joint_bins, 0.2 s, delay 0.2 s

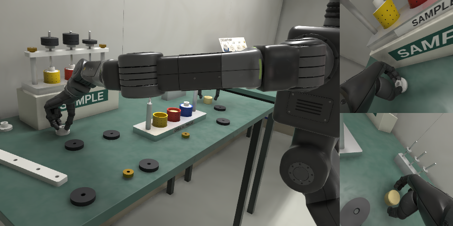R joints 77 66 -90 95 78 -41 8, 522 -333 884, 0 0 -100, 91 41 0, 57, tips 15 11 124, 23 83 126, 7 83 125, -10 40 66, -21 40 59. L joints 81 41 -92 59 57 -53 56, 664 378 878, 0 0 -100, -91 -41 0, 13, tips 15 -32 124, 24 -60 125, 7 -60 125, -10 -43 56, -22 -42 51. Torso joints 306. Base. Camera -121 855 1272, 55 -76 -35, -78 -61 9

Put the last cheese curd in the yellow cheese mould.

128 128 128 128 128 128 128 113 128 130 128 128 126 128 128 125 128 128 128 128 128 128 128 128 128 128 128 128 128 128 1 128 128 128 128 128 128 128 128 128 128 128 128 128 128 128 128 128 128 128
